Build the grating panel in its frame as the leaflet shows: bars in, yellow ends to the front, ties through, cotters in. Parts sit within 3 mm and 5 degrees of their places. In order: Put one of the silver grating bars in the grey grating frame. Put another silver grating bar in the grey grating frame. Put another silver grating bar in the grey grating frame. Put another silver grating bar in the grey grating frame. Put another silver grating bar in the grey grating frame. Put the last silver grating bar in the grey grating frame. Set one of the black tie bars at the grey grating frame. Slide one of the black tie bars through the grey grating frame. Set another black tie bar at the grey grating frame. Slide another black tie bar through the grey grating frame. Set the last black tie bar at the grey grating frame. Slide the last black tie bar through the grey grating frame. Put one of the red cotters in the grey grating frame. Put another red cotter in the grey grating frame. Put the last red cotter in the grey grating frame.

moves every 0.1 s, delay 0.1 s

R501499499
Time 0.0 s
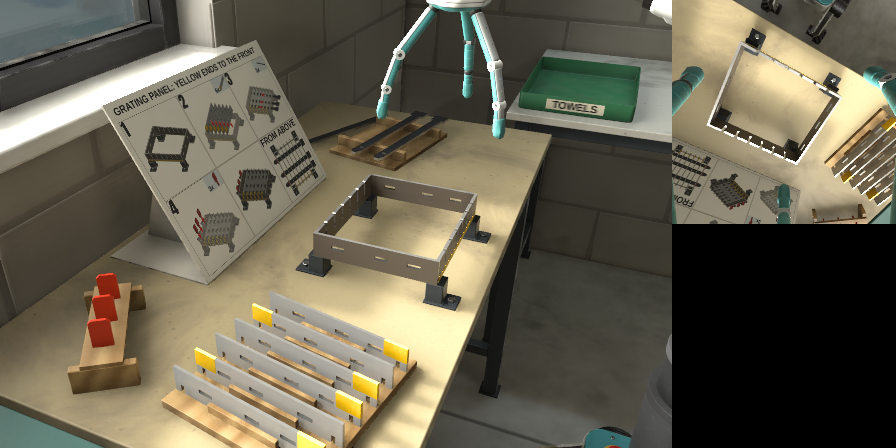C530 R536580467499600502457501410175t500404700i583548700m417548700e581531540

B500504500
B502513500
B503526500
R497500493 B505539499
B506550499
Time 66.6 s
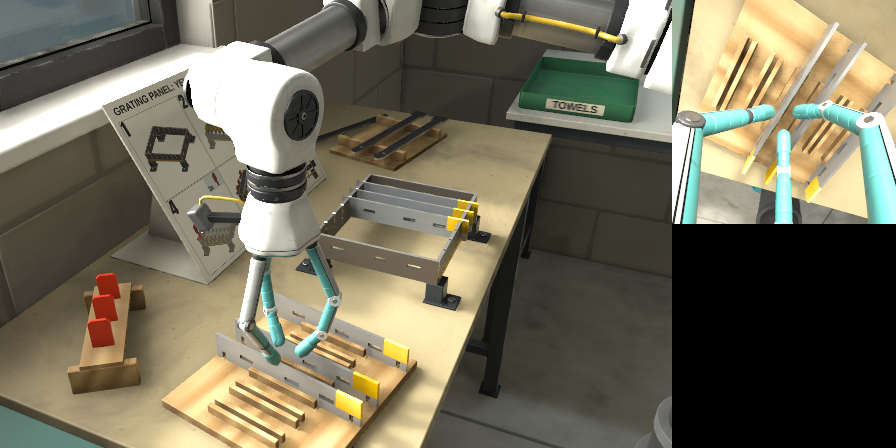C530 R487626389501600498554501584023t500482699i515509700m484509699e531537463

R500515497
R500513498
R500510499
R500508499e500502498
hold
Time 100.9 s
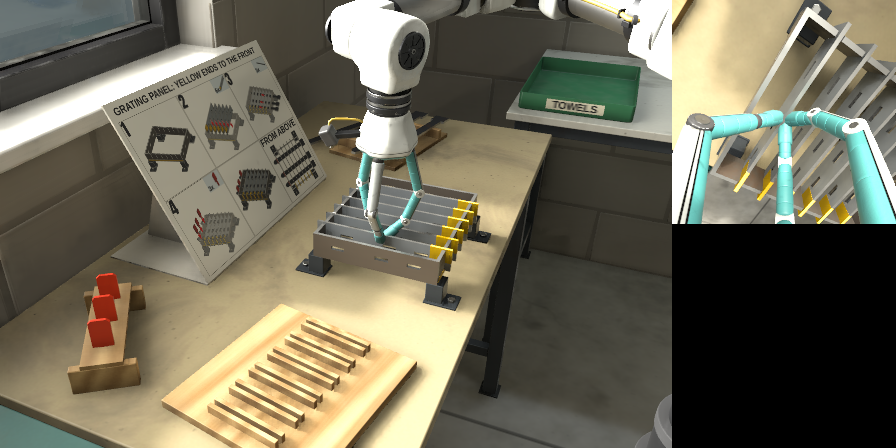C530 R519625454502600504536495593000t500493697i503504699m496504698e576538513

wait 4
R501499499
hold
hold
R501500499t500515494i480487489m519488490
Rt500500501i500500501m500500501
Rt500499500i501500500m499500500
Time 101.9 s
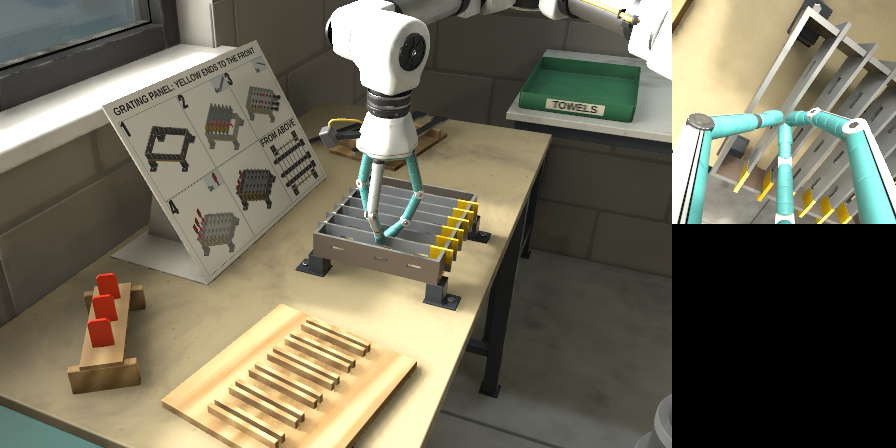C530 R519626454502600504536495593000t500493698i503504699m496504698e576539513

Rt500499500i501500500m499500500
Rt500499499i501500499m499500499
Rt500498499i502501499m498501499
Rt500497499
Rt500498500i502501500
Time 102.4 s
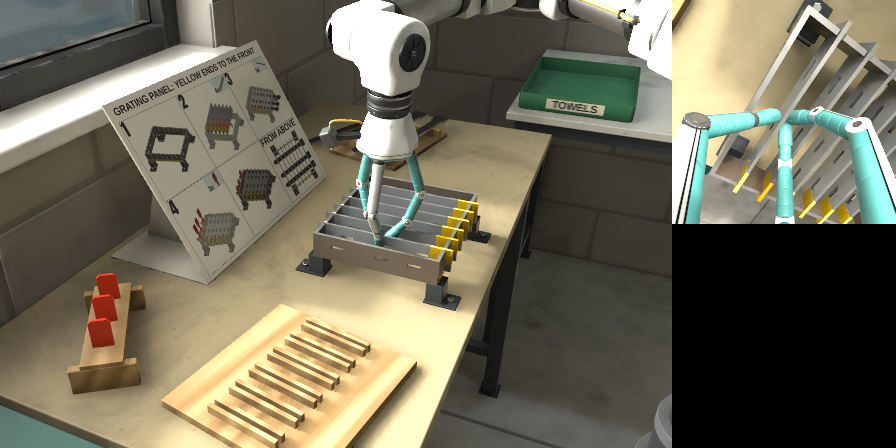C530 R519626454502600504536495593005t500489698i506506699m493505698e576539513

R500495499i504502500m497501501
R500487499t500499501i506502500m496501501
R499476500500501500500t500498501i506502500m495502501
R500466501500503500500t500497502
R501462506500508501500t500497501i503501500m497502500
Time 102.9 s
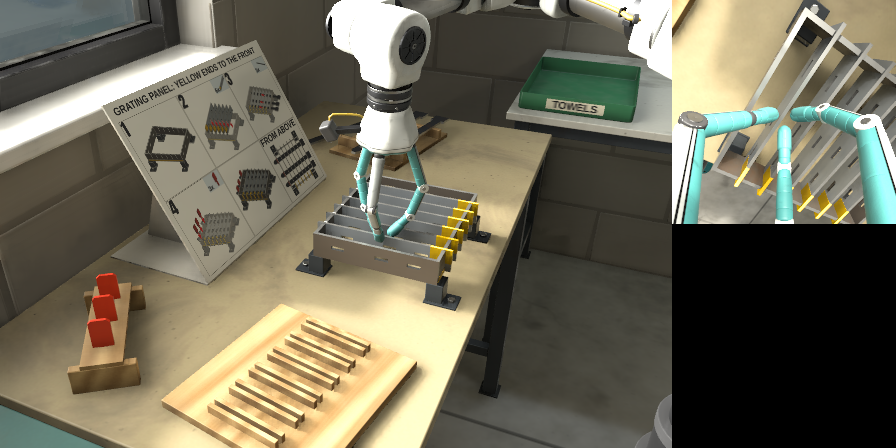C530 R519622454502600504537495593015t500486698i512508699m488507699e577537513

R503466513500514501500m498501500e517485505
R504474519500519501500t500498500m498501500
R505482522500521501500i501500500
R506488523500522501500t500498500i501500500m498501500
R506490524499522501500
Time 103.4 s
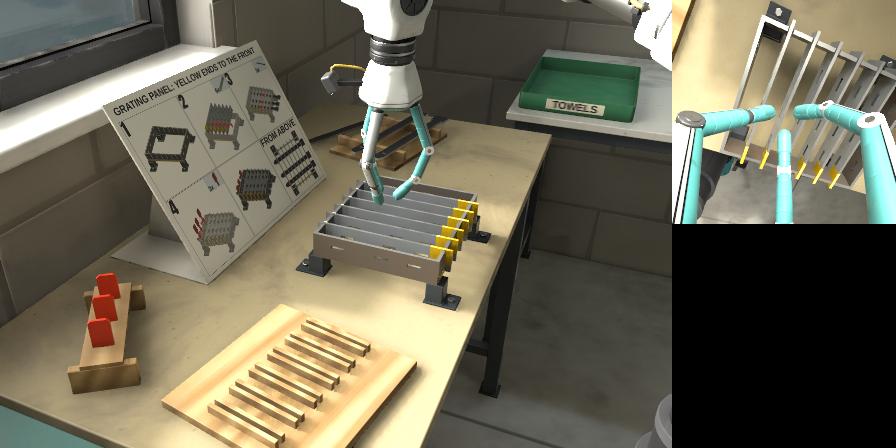C530 R520609460501600504555496583023t500482699i515509699m485509699e583531515

R506491524499522501500i501501500
R505491523499521501500t500499500
R504491523500521501500t500499500i502501500m499500500
R504491522500522501500t500499500
R504491523500522501500t500498500m498501500
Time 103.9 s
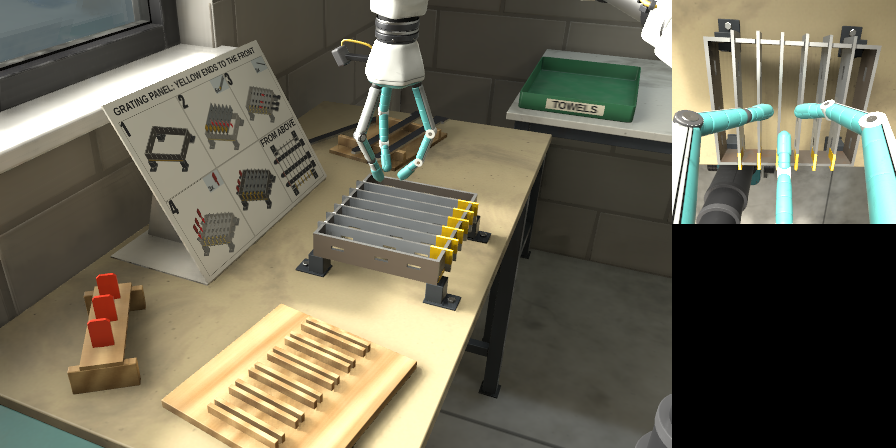C530 R522606470500600502580499560026t500480699i517510699m483510699e592532519

R505491522500522500500t500499500e518498504
R505491523500521500500t500499500i501501500
R505491523500521501500t500499500
R505490523500522501500i501501500m499501500
R505490523499522501500t500499500i501500500
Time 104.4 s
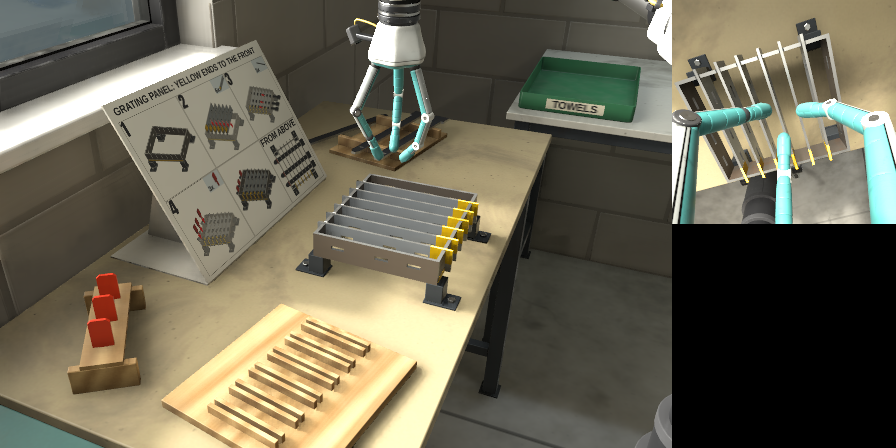C530 R523602481500600501596500527031t500478699i519511699m481511699e601531521

R504489523499522500500t500499500i501500500m499501500
R504490524500521500500t500499500i501500500
R504490524500522500500t500498500i502501500m499500500
R505491523500522501500i501501500
R505491522500522501500i501501500m498501500e514499502
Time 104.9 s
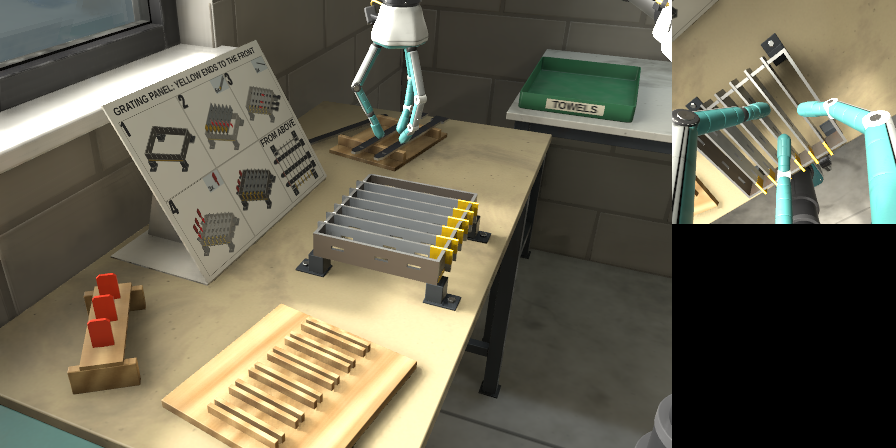C530 R523598491499600500600501494034t500476699i521512699m480512699e607532522

R505491522500521500500
R505490522500521500500t500499500i501501500
R505492522499521500500
R504493521500520500500t500499500i501500500m499500500
R504493518500518500500t500499500i501500500
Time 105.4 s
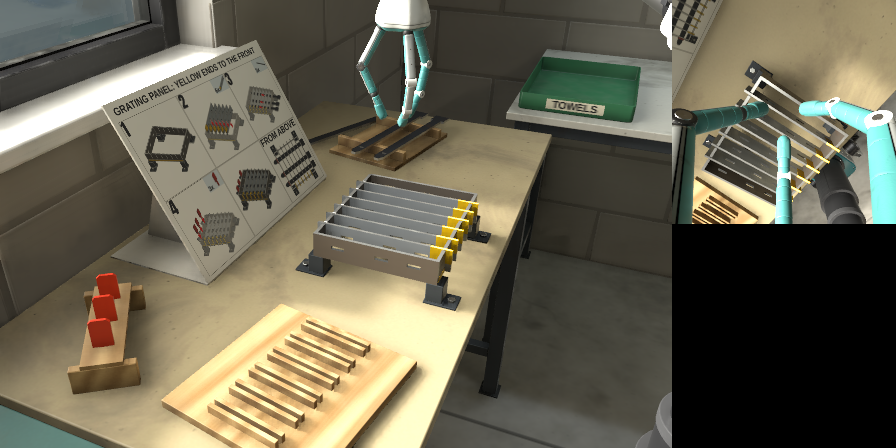C530 R524595502498600499592501461038t500475700i522513700m478513699e611531522

R503494514500515500500
R502495510500511500500
R502496507500507500500
hold
hold
